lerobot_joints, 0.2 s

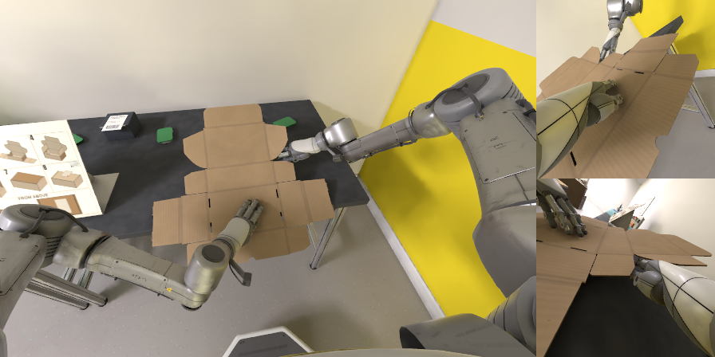R joints 81 52 -126 77 27 34 51, 689 -189 865, 7 23 -97, 25 94 24, 39, tips 30 105 101, 28 154 106, 5 165 110, -19 153 110. L joints 55 38 -110 125 -17 -76 100, 449 9 819, 27 -7 -96, -83 49 -27, 45, tips 29 -101 105, 29 -155 104, 4 -169 106, -19 -158 103. Torso joints 754. Base. Camera 132 -13 1450, 66 -10 -74, -15 -99 0
{"right_j1.pos": 81.3, "right_j2.pos": 51.6, "right_j3.pos": -126.3, "right_j4.pos": 76.9, "right_j5.pos": 26.7, "right_j6.pos": 33.8, "right_j7.pos": 51.5, "right_grip.pos": 37, "right_thumb_x.pos": 30.5, "right_thumb_y.pos": 104.8, "right_thumb_z.pos": 100.8, "right_index_x.pos": 28.0, "right_index_y.pos": 154.2, "right_index_z.pos": 105.7, "right_middle_x.pos": 4.6, "right_middle_y.pos": 165.3, "right_middle_z.pos": 109.9, "right_ring_x.pos": -19.1, "right_ring_y.pos": 153.1, "right_ring_z.pos": 109.6, "left_j1.pos": 55.4, "left_j2.pos": 38.4, "left_j3.pos": -109.8, "left_j4.pos": 125.4, "left_j5.pos": -17.1, "left_j6.pos": -75.9, "left_j7.pos": 99.7, "left_grip.pos": 44, "left_thumb_x.pos": 29.4, "left_thumb_y.pos": -100.5, "left_thumb_z.pos": 105.5, "left_index_x.pos": 28.7, "left_index_y.pos": -155.4, "left_index_z.pos": 104.3, "left_middle_x.pos": 4.4, "left_middle_y.pos": -168.7, "left_middle_z.pos": 105.7, "left_ring_x.pos": -19.2, "left_ring_y.pos": -158.0, "left_ring_z.pos": 103.2, "t1.pos": 753.6, "forward.pos": 0.0, "left.pos": 0.0, "turn_left.pos": 0.0}

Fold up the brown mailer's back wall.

{"right_j1.pos": 83.0, "right_j2.pos": 51.7, "right_j3.pos": -127.8, "right_j4.pos": 77.6, "right_j5.pos": 25.6, "right_j6.pos": 35.1, "right_j7.pos": 52.7, "right_grip.pos": 38, "right_thumb_x.pos": 30.2, "right_thumb_y.pos": 104.5, "right_thumb_z.pos": 101.2, "right_index_x.pos": 29.3, "right_index_y.pos": 155.6, "right_index_z.pos": 103.7, "right_middle_x.pos": 4.6, "right_middle_y.pos": 164.9, "right_middle_z.pos": 110.3, "right_ring_x.pos": -19.5, "right_ring_y.pos": 156.0, "right_ring_z.pos": 104.9, "left_j1.pos": 58.4, "left_j2.pos": 39.1, "left_j3.pos": -108.0, "left_j4.pos": 127.1, "left_j5.pos": -5.3, "left_j6.pos": -73.3, "left_j7.pos": 98.3, "left_grip.pos": 46, "left_thumb_x.pos": 28.8, "left_thumb_y.pos": -96.7, "left_thumb_z.pos": 109.6, "left_index_x.pos": 28.6, "left_index_y.pos": -155.6, "left_index_z.pos": 104.1, "left_middle_x.pos": 3.8, "left_middle_y.pos": -164.4, "left_middle_z.pos": 112.3, "left_ring_x.pos": -19.2, "left_ring_y.pos": -155.6, "left_ring_z.pos": 106.6, "t1.pos": 753.2, "forward.pos": 0.0, "left.pos": -0.1, "turn_left.pos": 0.0}
